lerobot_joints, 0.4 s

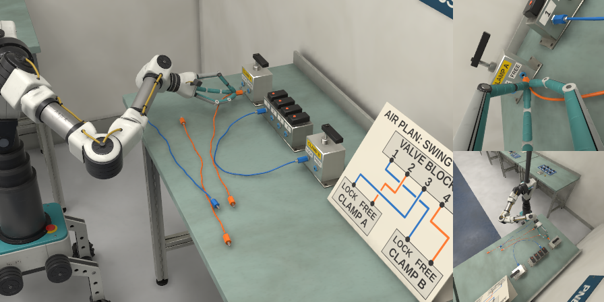R joints 60 59 -44 121 -156 64 55, 739 -235 925, 93 2 -37, -37 -1 -93, 2, tips 0 -5 198, 8 2 199, -9 2 199. Torso joints 217. Base. Camera 63 -1983 1947, 29 78 -56, 93 -36 -1
{"j1.pos": 60.2, "j2.pos": 59.2, "j3.pos": -44.3, "j4.pos": 121.1, "j5.pos": -155.7, "j6.pos": 63.8, "j7.pos": 55.0, "grip.pos": 1, "thumb_x.pos": 0.0, "thumb_y.pos": -5.0, "thumb_z.pos": 197.6, "index_x.pos": 8.3, "index_y.pos": 2.1, "index_z.pos": 199.1, "middle_x.pos": -8.6, "middle_y.pos": 1.7, "middle_z.pos": 199.4, "t1.pos": 216.9, "forward.pos": 0.0, "left.pos": 0.0, "turn_left.pos": 0.0}

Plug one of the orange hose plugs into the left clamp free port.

{"j1.pos": 61.3, "j2.pos": 58.2, "j3.pos": -44.4, "j4.pos": 117.9, "j5.pos": -154.0, "j6.pos": 62.0, "j7.pos": 52.8, "grip.pos": 0, "thumb_x.pos": 0.0, "thumb_y.pos": -3.5, "thumb_z.pos": 197.1, "index_x.pos": -0.9, "index_y.pos": -1.0, "index_z.pos": 196.2, "middle_x.pos": 0.2, "middle_y.pos": -1.6, "middle_z.pos": 195.9, "t1.pos": 216.9, "forward.pos": -0.1, "left.pos": 0.0, "turn_left.pos": 0.0}
